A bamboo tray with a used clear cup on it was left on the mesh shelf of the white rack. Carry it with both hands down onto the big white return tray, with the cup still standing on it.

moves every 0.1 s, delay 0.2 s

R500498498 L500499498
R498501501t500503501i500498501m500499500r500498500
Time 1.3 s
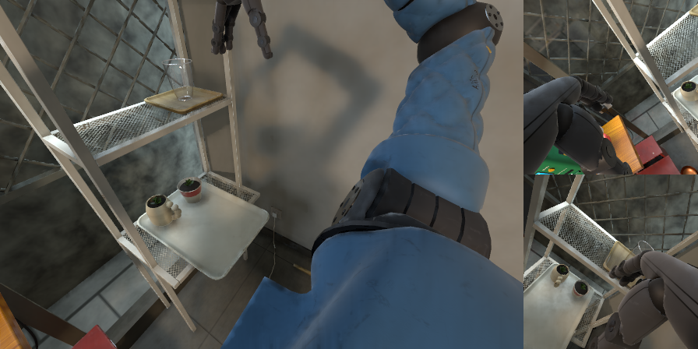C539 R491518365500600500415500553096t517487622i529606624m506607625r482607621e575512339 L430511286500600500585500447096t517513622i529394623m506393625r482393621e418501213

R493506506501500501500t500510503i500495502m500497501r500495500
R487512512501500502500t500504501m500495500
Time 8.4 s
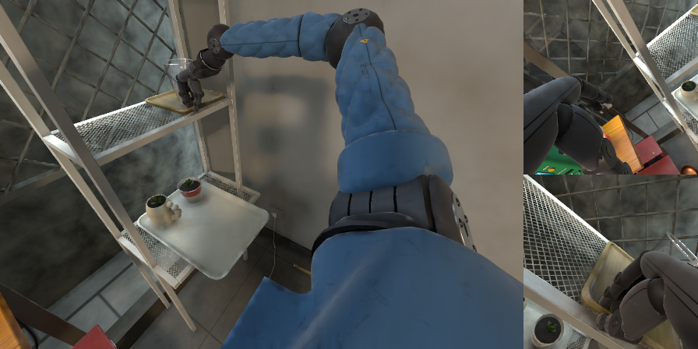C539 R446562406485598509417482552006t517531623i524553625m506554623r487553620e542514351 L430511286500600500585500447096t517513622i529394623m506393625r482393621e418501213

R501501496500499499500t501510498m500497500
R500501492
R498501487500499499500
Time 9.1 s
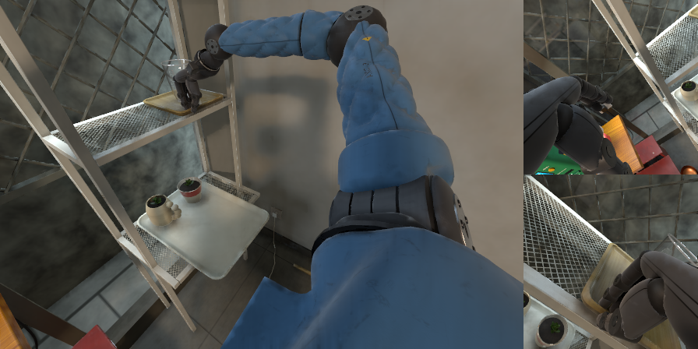C539 R445561401484598509415482550005t517530623i524552625m506553624r487553620e543512350 L430511286500600500585500447096t517513622i529394623m506393625r482393621e418501213

R491501467500496500500
R491501466500496500500
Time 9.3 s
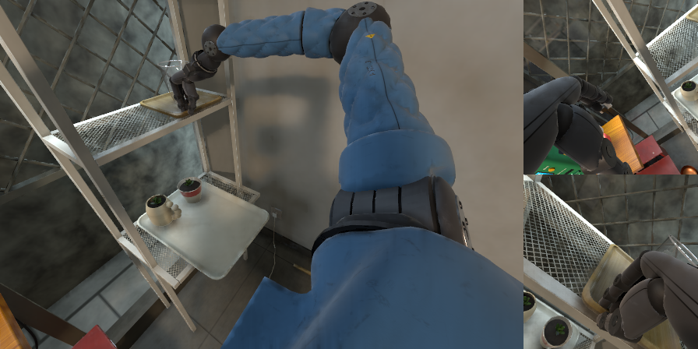C539 R443561396485598509415482549005t517530623i524552625m506552624r487553620e543511349 L430511286500600500585500447096t517513622i529394623m506393625r482393621e418501213

R491501466500496500500
R492501468500497499500
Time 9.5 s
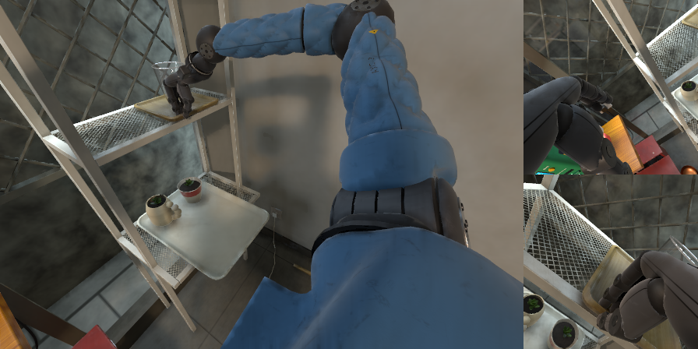C539 R441561389484598509413482547005t517530623i524552625m506552624r487553620e543509348 L430511286500600500585500447096t517513622i529394623m506393625r482393621e418501213

R493501471499497499500
R494501475
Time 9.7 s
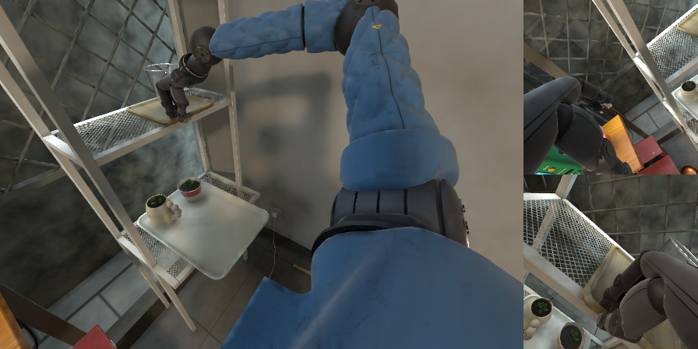C539 R439561382484598509412482544005t517530623i524552625m506552624r487553620e543507347 L430511286500600500585500447096t517513622i529394623m506393625r482393621e418501213

R495501480500498500500
R496501484500498500500
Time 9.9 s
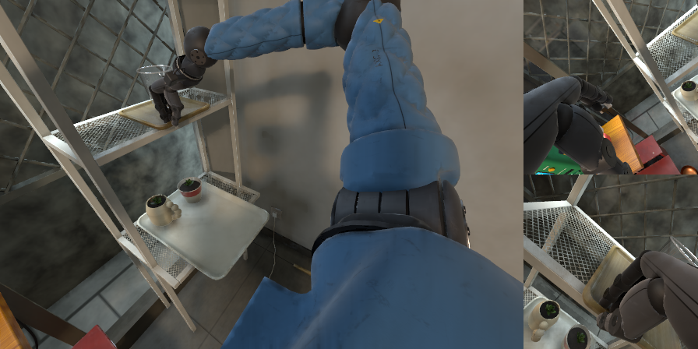C539 R438561377484598508412482543005t517530623i524552625m506552624r487553620e542505346 L430511286500600500585500447096t517513622i529394623m506393625r482393621e418501213

R498501488
R499501492
